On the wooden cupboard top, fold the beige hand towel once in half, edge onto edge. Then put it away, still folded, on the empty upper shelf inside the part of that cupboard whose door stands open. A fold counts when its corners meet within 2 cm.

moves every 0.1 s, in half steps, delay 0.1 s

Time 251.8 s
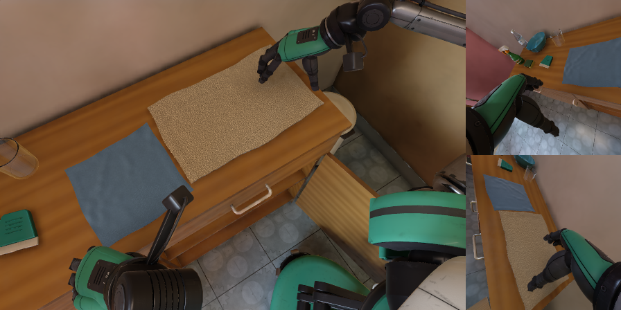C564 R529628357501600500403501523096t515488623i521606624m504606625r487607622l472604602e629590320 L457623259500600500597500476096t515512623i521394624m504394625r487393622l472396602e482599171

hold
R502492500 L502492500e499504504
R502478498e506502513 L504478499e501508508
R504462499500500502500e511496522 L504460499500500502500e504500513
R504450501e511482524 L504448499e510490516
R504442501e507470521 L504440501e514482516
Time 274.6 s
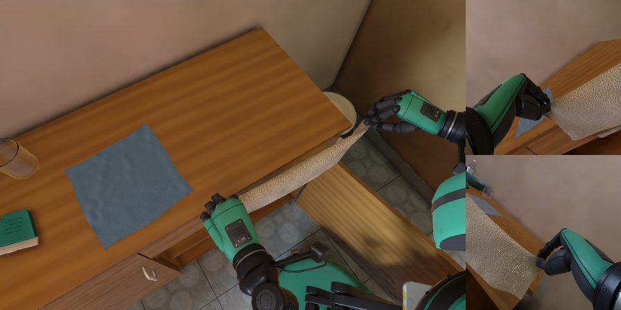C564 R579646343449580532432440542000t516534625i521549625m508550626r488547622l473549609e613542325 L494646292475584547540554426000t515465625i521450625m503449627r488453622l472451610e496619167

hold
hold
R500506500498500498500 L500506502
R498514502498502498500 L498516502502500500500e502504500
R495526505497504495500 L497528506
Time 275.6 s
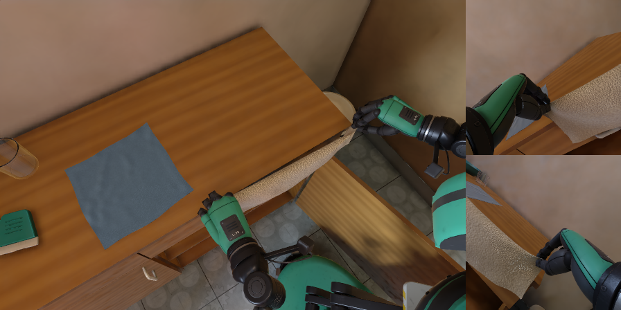C564 R575658348456584533433445550000t516534625i521549625m508550626r488547622l473549609e615549330 L491658297474584548539554426000t515465625i521450625m503449627r488453622l472451610e498623171

R464540558500516498500 L466540556e512508556
R461534559500516498500 L466534554500500500500e512500558
R462526557500514498500 L469528548
R464522556498514498500 L474520541498500500500
R464516552498514498500 L481514534
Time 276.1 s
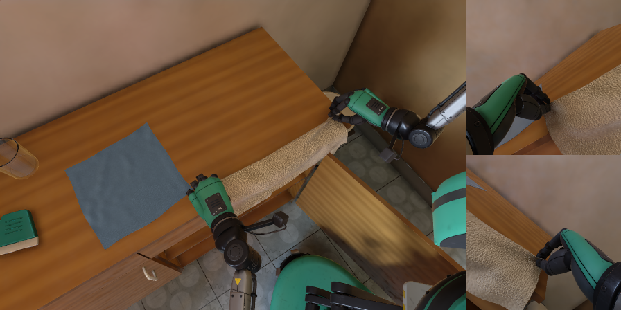C564 R566668364462584537439446559000t516534625i521549625m508550626r488547622l473549609e617559335 L483668311475584548539554426000t515465625i521450625m503449627r488453622l472451610e502626185

R465510550498512498500 L484510528498500500500
R467508550498512498500 L485508524496500497500
R469506548498512498500m497489494 L485506522
R470506542498510498500 L487506518
R475504535498508498500t504536483 L492506515498500500500
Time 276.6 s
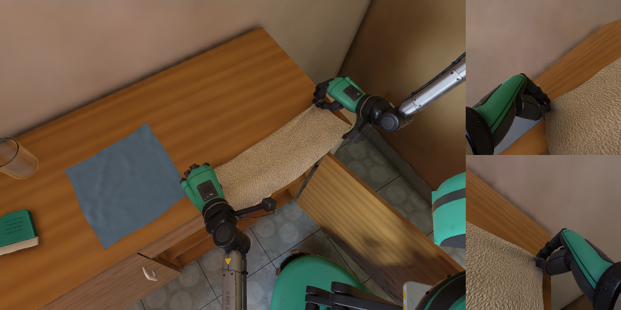C564 R557671377467586539445449567000t515535625i521549625m504550626r488547622l473549609e616564338 L479670318476586546540552424000t515465625i521450625m503449627r488453622l472451610e504624194

R483504524498506498500t504536483 L492504511
R490502515500504498500 L495502507
R495502509
Rt504536483
hold
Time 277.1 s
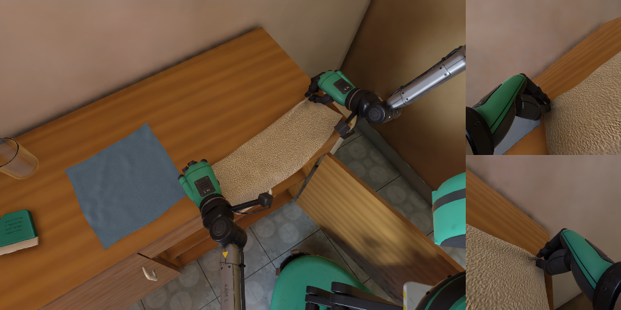C564 R554672382470587540447450569000t515535625i521549625m502548625r488547622l473549609e615566339 L477671320476586545540551424000t515465625i521450625m503449627r488453622l472451610e506623197

hold
hold
hold
R500500500 L500500502498498498500t504465484
R500498502t503530487i498486493m502496497r499504500l499503500 Lt503472488i498514493m501508495r499496500l499497500
R502496502498502500500t501510496i500503500m501509501r498516503l497513501 L500496502498500500500t501491496i500498499m501493499r499487501l497488501
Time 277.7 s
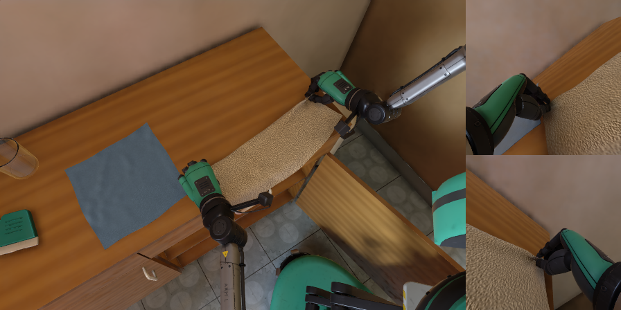C564 R554671382470587540447450569000t516535625i521549625m502548625r488547622l473549609e615566339 L477671320477587544541550424000t515465625i521450625m503449627r488453622l472451610e506623198

R502494502t500491499i500517500m501521500r499525502l499519501 L500494502498500500500t499510499i498482500m501483498r500479501l499478500
R500492502t499485500i499520500m500523502r501516499l500519500 L500490502496500497500t498516500i496478500m501485499r500477501e500498502
R498490502498500500500t500481501i499519499m501516500r502508498l501511499 L500490502t499518501i498481500m501487499r501486499
R498488502496500497500t500490500i499510499r501505498l501507499 L500490500496500497500t500509501i499491500m500492500l502493499
R500488500497498495500t500497500i500503500m501501499l501505499 L500488498496500497500m500496500
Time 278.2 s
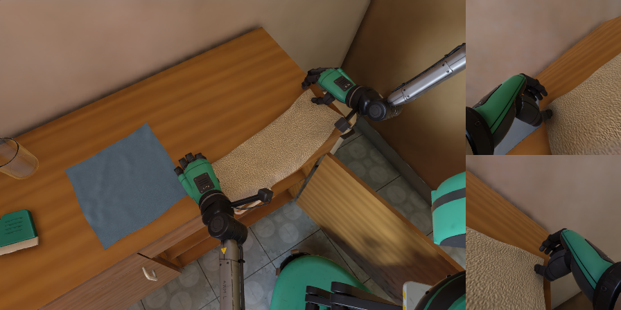C564 R554670382471587539448452570032t515524624i521570626m503571626r487569622l472570610e615564338 L477670321478588542542548423031t515477624i521430625m504432626r487428623l471429610e505622198

R505488495491498493500t500501500i500499500 L503488494491500495500e492484501
R508486489484496488500 L506486489483500492500t500499500i500501500e490480501
R511482481474494480500 L509482481475500488500
R514482476469492473500 L514480476472500484500
R514480474469492473500 L516480474470500484500
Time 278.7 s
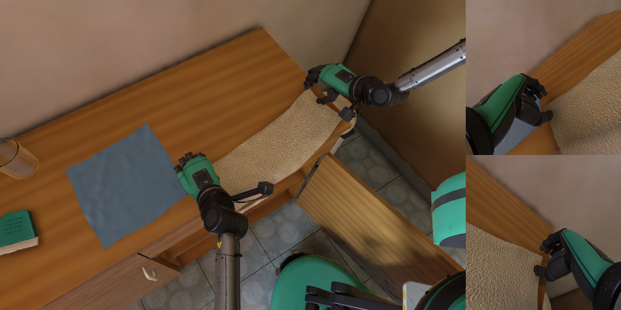C564 R556667379481595524441469574036t515521624i521572625m504573625r487573622l473575609e616556334 L479666318484594529545533417036t515479625i521428625m504428626r488427622l473425609e503616199

R514482476471492476500e465442475 L515484476470500484500
R510486483476494481500e462454483 L513486482476500486500
R508492489484496488500e471472488 L508490489483500492500
R503496494491498495500e487488494 L505496495
R502498498496500497500
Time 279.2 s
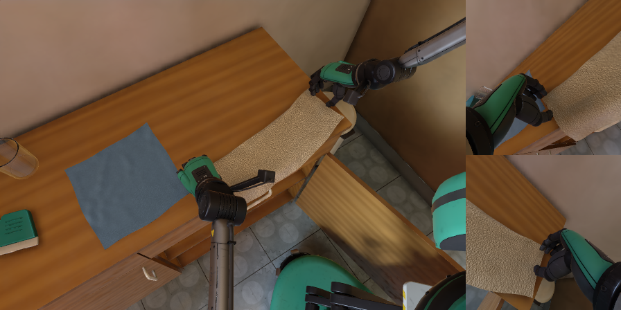C564 R559663373497600503434496575036t515521624i521572625m504573625r487573622l473575609e609544329 L483664312495599509547510412036t515479625i521428625m504428626r488427622l473425609e501607201

R500498500
hold
hold
R495504505 L497504504
R490510511500498500500 L497510508498500498500
R483520518498496498500e477516521 L494518513496500497500
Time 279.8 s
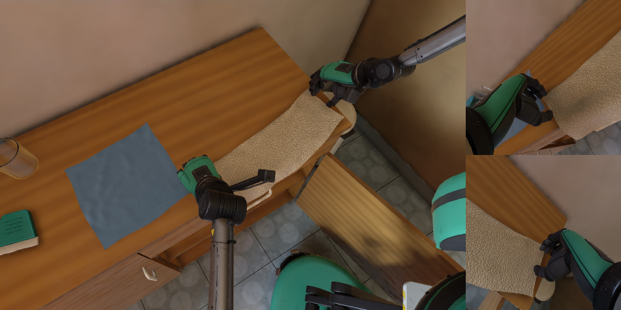C564 R559664374498600502434497575036t515521624i521572625m504573625r487573622l473575609e607543329 L482664312495599509547510412036t515479625i521428625m504428626r488427622l473425609e501607202

R479526523499496496500e464520525 L491524519
R481530522e464522525 L493528519498500500500
R484528516498498498500e471522522 L494530513498500500500
R491524509e477518517 L497524506
R497520504e484514512 L500520500500500500500
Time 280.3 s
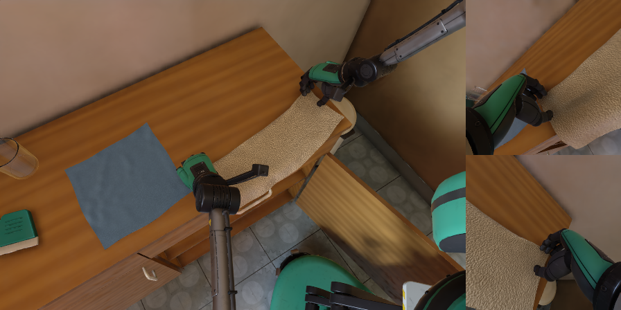C564 R555670378500600501432499573036t515521624i521572625m504573625r487573622l473575609e600548334 L481669316497600506547507412036t515479625i521428625m504428626r488427622l473425609e506609208

R500514500e491510507 L502516500
R500508498e495504503 L500510500
R500504500e500504502
Re500502502
L498504500t501500500
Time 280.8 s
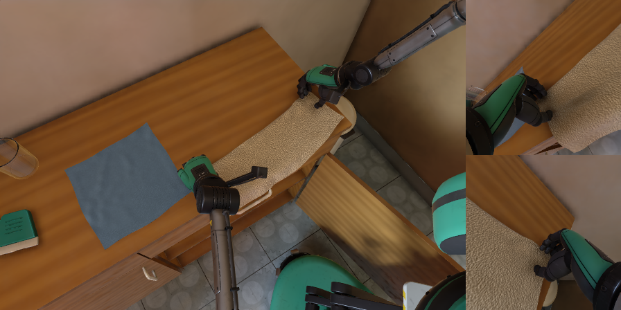C564 R554674379500600501431500573036t515521624i521572625m504572625r487573622l473575609e598551336 L481673316497600506547507412036t514479624i521428625m504428626r488427622l473425609e507611209

hold
R500502500
R500504500 L500504500
hold
R500504500 L500506500
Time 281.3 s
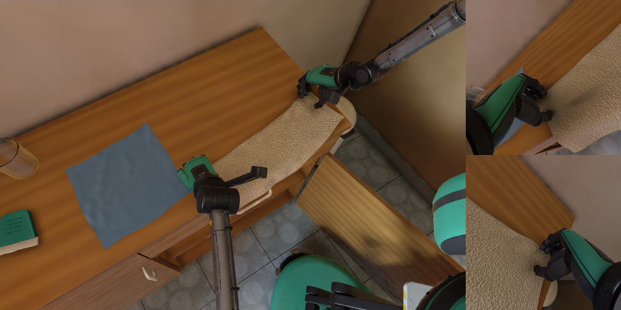C564 R554674379500600501431500573036t515522624i521572625m504572625r487573622l473575609e598551337 L481673316497600506547507412036t515479624i521428625m504428626r488427622l473425609e507611209

hold
R500506500
Rt500499500 Lt501501500
R500504500
hold
Rt500502500i500498500m500497500r500497500l500497500 Lt501498500i500503500m500503500r500503500l500503500
Rt500504500i500496500m500495500r500495500l500495500 Lt501496500i500505500m500506500r500505500l500505500
R500506500m500495500r500495500l500494500 Li500505500r500505500l500505500
Rt500504500i500496500m500495500r500495500l500495500 L498506500i500505500m500506500r500505500l500505500
